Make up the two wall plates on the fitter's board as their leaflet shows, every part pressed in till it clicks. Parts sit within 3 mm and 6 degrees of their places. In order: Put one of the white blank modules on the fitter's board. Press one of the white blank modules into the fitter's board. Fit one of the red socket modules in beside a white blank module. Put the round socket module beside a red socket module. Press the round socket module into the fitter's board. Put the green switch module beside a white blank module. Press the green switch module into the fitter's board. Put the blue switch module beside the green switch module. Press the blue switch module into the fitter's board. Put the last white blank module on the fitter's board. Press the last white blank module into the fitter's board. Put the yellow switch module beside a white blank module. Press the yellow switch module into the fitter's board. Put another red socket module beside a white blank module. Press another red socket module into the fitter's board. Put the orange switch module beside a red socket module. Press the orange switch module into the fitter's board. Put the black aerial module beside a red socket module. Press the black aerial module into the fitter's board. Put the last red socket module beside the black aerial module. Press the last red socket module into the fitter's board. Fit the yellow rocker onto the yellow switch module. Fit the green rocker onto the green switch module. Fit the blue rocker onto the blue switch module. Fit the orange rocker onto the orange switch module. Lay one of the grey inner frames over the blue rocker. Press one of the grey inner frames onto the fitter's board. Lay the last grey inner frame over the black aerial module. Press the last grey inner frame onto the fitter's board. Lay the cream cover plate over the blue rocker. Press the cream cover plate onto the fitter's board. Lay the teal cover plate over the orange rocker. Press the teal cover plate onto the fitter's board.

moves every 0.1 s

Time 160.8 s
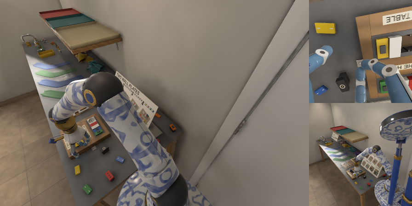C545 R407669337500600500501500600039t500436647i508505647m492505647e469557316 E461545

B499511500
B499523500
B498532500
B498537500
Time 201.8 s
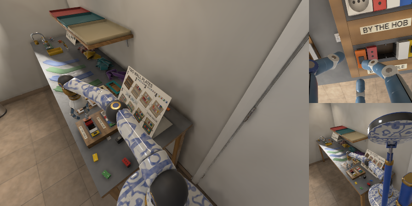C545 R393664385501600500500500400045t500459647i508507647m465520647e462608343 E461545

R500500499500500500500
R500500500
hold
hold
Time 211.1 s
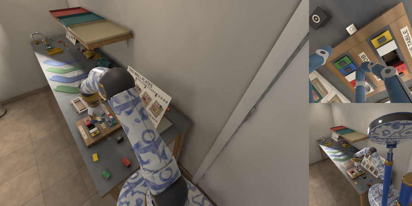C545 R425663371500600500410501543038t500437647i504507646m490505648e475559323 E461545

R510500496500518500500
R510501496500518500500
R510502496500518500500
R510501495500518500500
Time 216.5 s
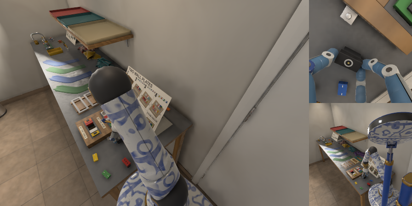C545 R454678358500600500568500573031t500448648i508506647m492506647e475551312 E461545

Rt500513499m499499500
Rt500513499i501496499m499496500
Rt500513498i501494498m499494499
Rt500513498i500493498m501493499
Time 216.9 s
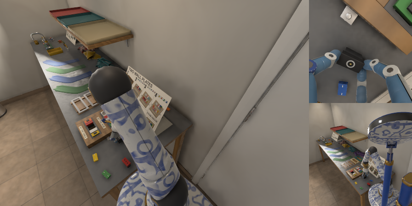C545 R454678358500600500568500573031t500453648i509508647m491508647e475551312 E461545

Ri499493498m502492498
Rt500513498i498492498m503492498
hold
R500499500
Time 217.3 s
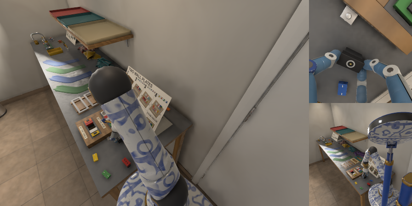C545 R454678358500600500568500573030t500453648i508508647m492508647e475551312 E461545

R500492500
R500485500
R500482500
R500484500
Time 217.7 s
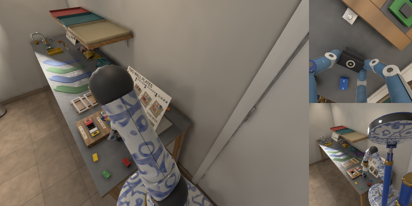C545 R454673358500600500568500573030t500453648i508508647m492508648e477548309 E461545

hold
R500497500
hold
hold
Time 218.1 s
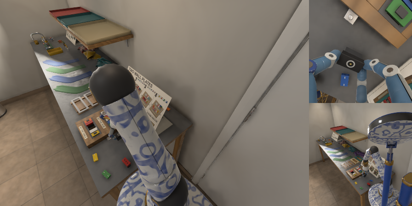C545 R454671358500600500568500573030t500453648i508508647m492508648e478547308 E461545

R490496504499501500500
R479490508499502500500
R468486513500503500500
R461484516500503500500
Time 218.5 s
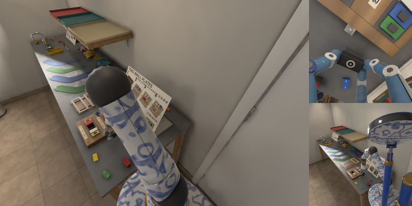C545 R446667361500600500570500571030t500453648i508508647m492508648e474549308 E461545

R457485518500503500500
R454487518500504500500
R453492518500504500500
R452497519500504499500
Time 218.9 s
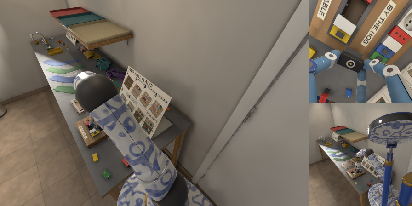C545 R426662369501600499574500567030t500453648i508508647m492508648e465557312 E461545

R455503518501504499500
R459508515502503499500
R468509511502502499500
R477509508501502499500
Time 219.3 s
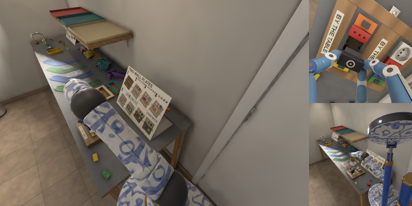C545 R408664376504600500577497564030t500453648i508508647m492508648e454572317 E461545

R489505505
R497502502
hold
hold
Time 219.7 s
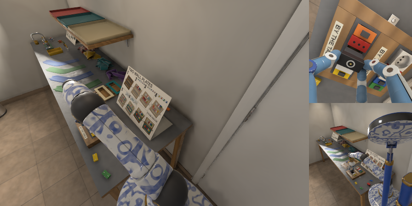C545 R405666377505600500578496563030t500453648i508508647m492508648e452576318 E461545

R502503501500500501500
R503507502499501501500
R502509502
R500510501
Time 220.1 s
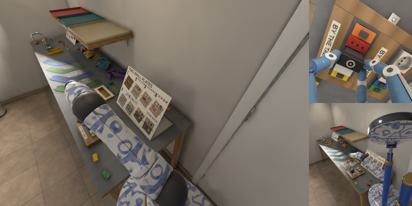C545 R406668378504600500578497562030t500453648i508508647m492508648e452576319 E461545

R500510499
R500510499
R500511500
R500511501
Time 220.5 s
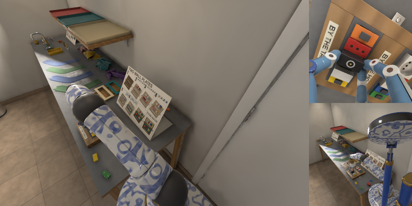C545 R406673378504600500578497562030t500453648i508508647m492508648e451578320 E461545

R500508500
hold
hold
Rt500490500i500497500m499497499
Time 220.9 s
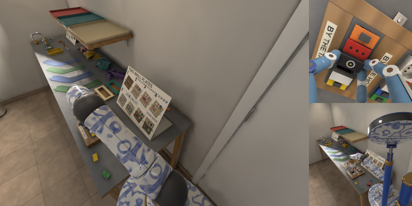C545 R406674378503600499578498562030t500453648i508508647m492508648e451579320 E461545

hold
Rt500490499
Rt500489499
Rt500491499
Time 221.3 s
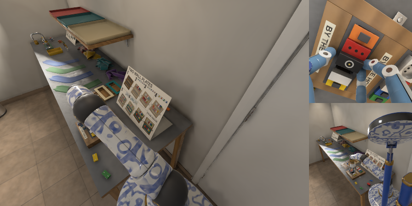C545 R406675378504600500578497562037t500441647i508507647m492507647e451579320 E461545

Rt500494500
hold
hold
hold
R501487501
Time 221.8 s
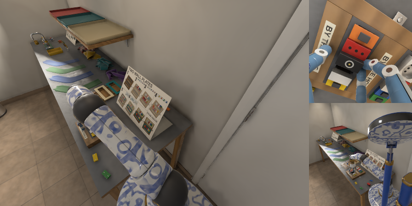C545 R406675378504600500578497562041t500435647i508507647m492507647e451579320 E461545

R502477501
R495483495500499502500t500498500
R486496489500499503500t500499500
R486504489500500502500
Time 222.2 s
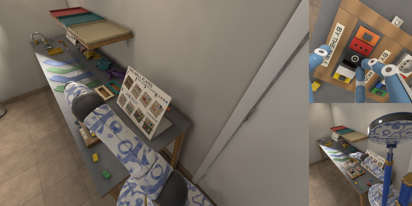C545 R404669376501600500578499563041t500434647i509505647m491505647e452576318 E461545

R492506493500500502500t500501500
R497507497
R499507499
R499509499
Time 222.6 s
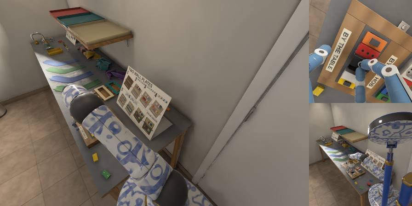C545 R401670374499600500578501563040t500434647i508505646m491505646e451576318 E461545

R499511499i501499501m499499500
R499512499
R499511498
R499509498i502499501
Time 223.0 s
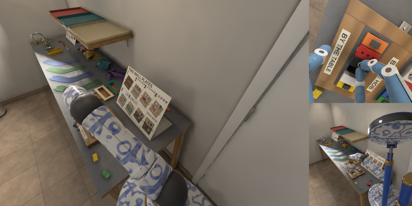C545 R401672374499600500578500563040t500434647i507505646m491504646e450577318 E461545

Ri501500501m500498500
hold
hold
R500498497499499500500t500502500
R503488495499497500500
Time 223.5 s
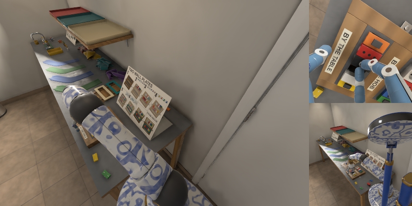C545 R402671373499600500577500564040t500435647i508505647m491503646e451577317 E461545

R510483491500492500500
R517484486500486500500
R519488483500483500500
R521490482500482500500
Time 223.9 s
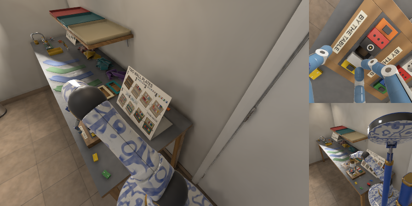C545 R409665367499600500562500579039t500436647i508505647m491503646e456566313 E461545

R522491482500482499500
R521493482500482499500
R521495482500482499500
R521495482500482499500
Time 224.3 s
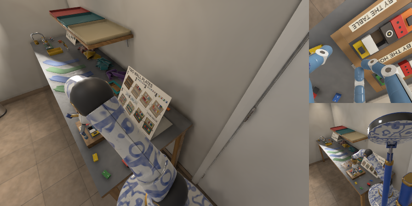C545 R418662359499600501537500593039t500436647i508505647m491503646e464556309 E461545

R522496482499482499500
R522498482499483499500
R521499482500482500500
R521499482500482500500
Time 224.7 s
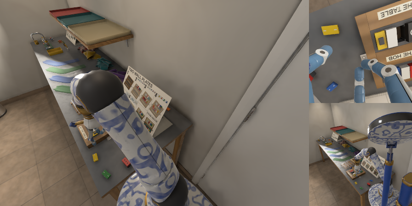C545 R427662351499600501510499599039t500436647i508505647m491503646e472549305 E461545

R521500482500482499500
R521502483499483499500
R521503482499482499500
R522504482500482499500
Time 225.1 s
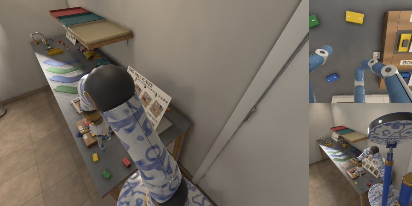C545 R437663343499600500483500598039t500436647i508505647m491503646e479544301 E461545

R521505482500483499500
R521506482499482499500
R521506482499482500500
R521507482500482500500
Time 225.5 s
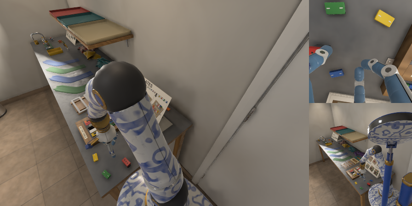C545 R446665335499600500457500590039t500436647i508505647m491503646e485541299 E461545

R521508482500482499500
R521508482500483499500
R521508483499483499500
R519507484499484500500
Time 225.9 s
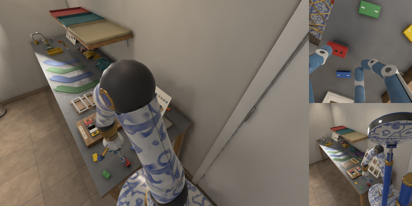C545 R455669327500600500434500575039t500436647i508505647m491503646e489539296 E461545

R514506488500488500500
R510505491500491499500
R506503495
hold
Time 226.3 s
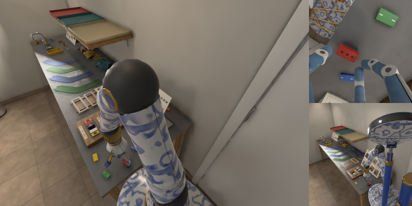C545 R459670324500600500426500567039t500436647i508505647m491503646e491538295 E461545

hold
R500500500500500500500
R500501500t500499500
R502507500
R503513500
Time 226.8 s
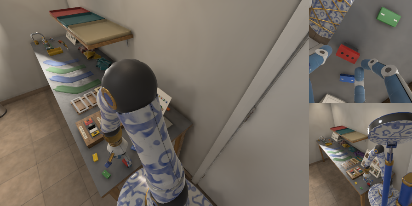C545 R460673324500600500426501567039t500435647i508505647m491503646e490539296 E461545

R503513500
R502511499
R502509498
R502507498
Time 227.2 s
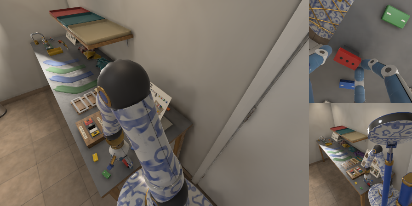C545 R461677323501600500426501568039t500435647i508505647m491503646e487541300 E461545

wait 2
R500500500
hold
Rt500511501
Rt500512501
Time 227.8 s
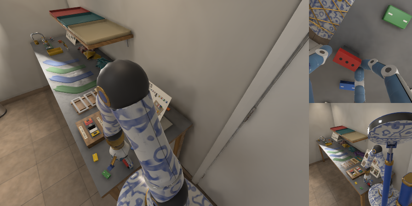C545 R461678323500600500426501568038t500437647i508505647m491503646e486541300 E461545

Rt500512501
Rt500512500
Rt500513499
Rt500513499
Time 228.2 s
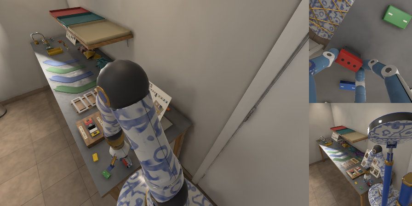C545 R461678323500600500426501567031t500449648i508506647m491505647e486541300 E461545

Rt500513499
Rt500513498i500499500
Rt500513498m500497499
Rt500513498m500497500
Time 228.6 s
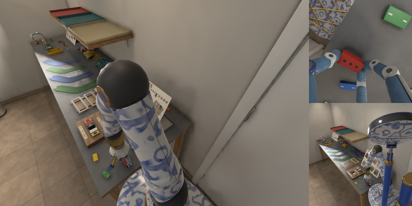C545 R461678323501600500426501568031t500453647i508509648m491508647e486541300 E461545

hold
hold
hold
R500493500
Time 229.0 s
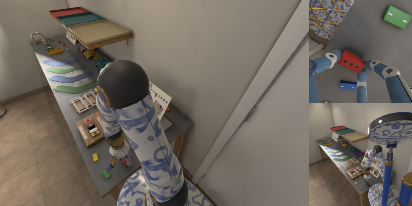C545 R461678323501600500426501568032t500454647i508510648m490509648e486541300 E461545

R500485500
R500482500
R500485500
R500491500
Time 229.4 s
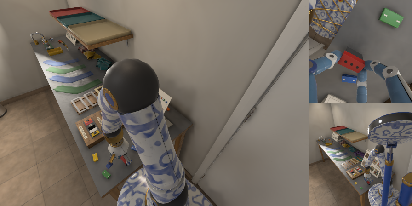C545 R461671323500600500426500567032t500454647i508511648m490509648e491538295 E461545

hold
hold
hold
R495496505500504501500
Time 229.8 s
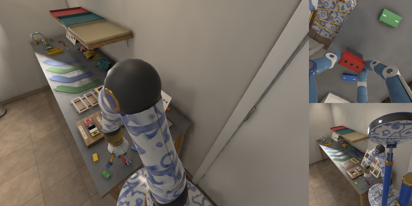C545 R461670323500600500427500568032t500454647i508511648m490509648e492538295 E461545

R490491511500509501500
R485487516500513500500
R481485519500516500500
R479485520500518501500
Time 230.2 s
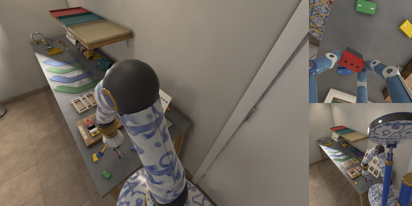C545 R453665331500600500443500582032t500454647i508511648m490509648e491538295 E461545

R479486521500518501500
R479486521500518501500
R479486521500518501500
R479487521500518501500
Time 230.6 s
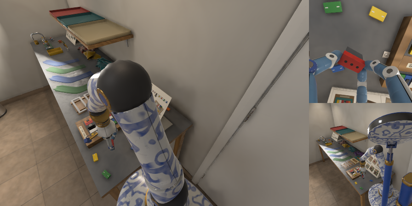C545 R444658340499600500468500595032t500454647i508511648m490509648e487540297 E461545

R479488521500518501500
R479489521500518500500
R479490520500518500500
R479493520500518501500
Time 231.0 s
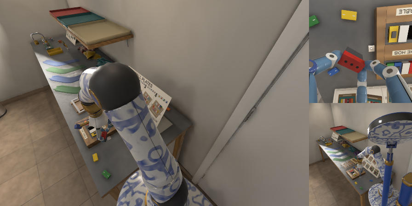C545 R435654349499600500495500600032t500454647i508511648m490509648e482543301 E461545

R479495520500518501500
R480497520500518500500
R480498519500518500500
R480499519501518500500
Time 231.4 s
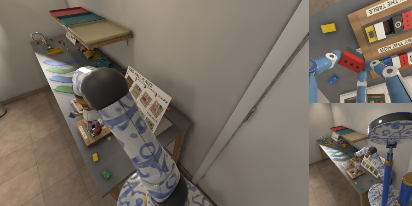C545 R425653358499600500523501597032t500454647i508511648m490509648e475548305 E461545

R480501519501518500500
R480503519500518499500
R481505518500518499500
R482509517501518499500
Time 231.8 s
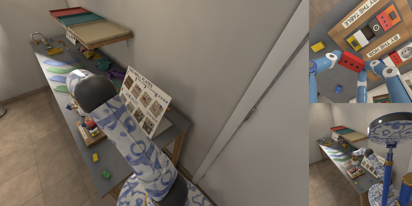C545 R417655366501600500549500587032t500454647i508511648m490509648e466556310 E461545

R483513516502518498500
R484518514502517498500
R486520512502515498500
R490518509501512498500
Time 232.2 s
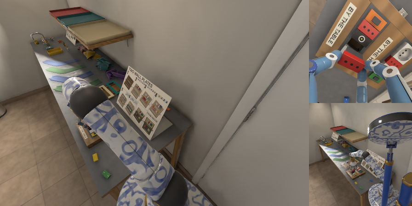C545 R411662372505600501569496572032t500454647i508511648m490509648e457566314 E461545

R493513506501509498500
R496507502
R499502500501501500500
hold
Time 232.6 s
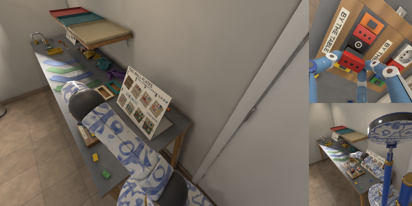C545 R409665373507600502573494568032t500454647i508511648m490509648e454571315 E461545

hold
R500504500
R500508500499500499500
R500509500
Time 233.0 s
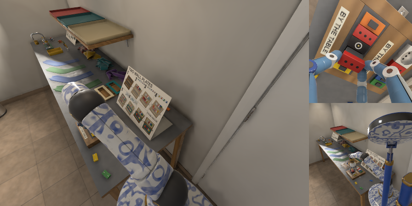C545 R409667373508600501573494568032t500454647i508511648m490509648e453572315 E461545

R500510500
R500510499
R500510500
R500510500
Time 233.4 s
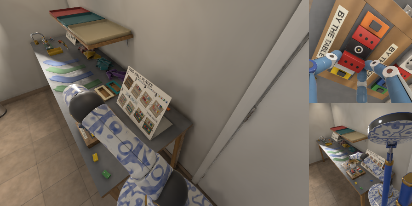C545 R409671373508600501573494568032t500454647i508511648m490509648e452574316 E461545

R500510500
R500508500
hold
hold
